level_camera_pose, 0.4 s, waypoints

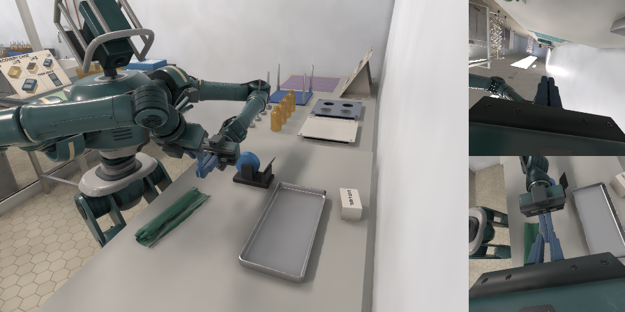R -106 337 639, 26 78 57, 91 0 -41, 12. L -101 395 650, -41 12 -91, 91 0 -41, 2. Base. Camera 1440, -2 48 88, 100 5 0
R473584410526578557591500459012 L475599413459512409591500459002 B500500500

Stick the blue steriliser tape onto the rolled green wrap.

R473584410524581554591500459018 L475599413459512409591500459004
